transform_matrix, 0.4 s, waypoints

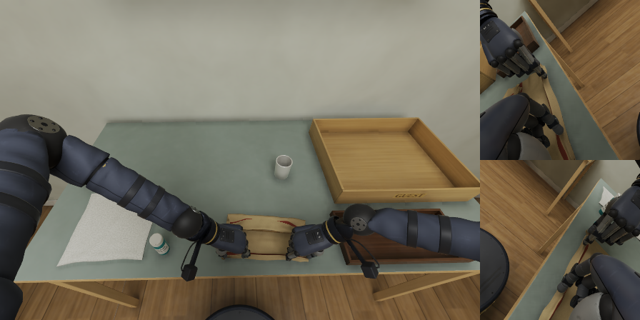R 315 -178 26, -1 2 -100, -11 99 2, 29, tips 15 17 125, 15 78 126, 6 43 75, -10 40 66, -22 39 60. L 319 17 27, 0 -2 -100, 1 100 -2, 26, tips 15 -18 125, 15 -75 125, 6 -43 75, -10 -40 66, -21 -39 59. Base. Head 0 49. Camera 128 0 674, 66 0 -75, 0 -100 0
right matrix: -0.994 -0.106 -0.006 0.315 -0.106 0.994 0.016 -0.178 0.004 0.017 -1.000 0.026; gripper: 0.029; thumb: 0.015 0.017 0.125; index: 0.015 0.078 0.126; middle: 0.006 0.043 0.075; ring: -0.010 0.040 0.066; little: -0.022 0.039 0.060
left matrix: -1.000 0.011 -0.003 0.319 0.012 1.000 -0.018 0.017 0.003 -0.018 -1.000 0.027; gripper: 0.026; thumb: 0.015 -0.018 0.125; index: 0.015 -0.075 0.125; middle: 0.006 -0.043 0.075; ring: -0.010 -0.040 0.066; little: -0.021 -0.039 0.059
base: 0.000 0.000 0.000
head: -0.001 0.850

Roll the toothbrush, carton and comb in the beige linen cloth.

right matrix: -0.994 -0.107 -0.006 0.316 -0.107 0.994 0.016 -0.177 0.004 0.016 -1.000 0.013; gripper: 0.022; thumb: 0.015 0.021 0.125; index: 0.015 0.071 0.126; middle: 0.006 0.043 0.074; ring: -0.010 0.041 0.066; little: -0.022 0.040 0.060
left matrix: -1.000 0.011 -0.003 0.319 0.011 1.000 -0.018 0.016 0.003 -0.018 -1.000 0.014; gripper: 0.014; thumb: 0.016 -0.029 0.123; index: 0.016 -0.064 0.123; middle: 0.006 -0.043 0.073
base: 0.000 0.000 0.001
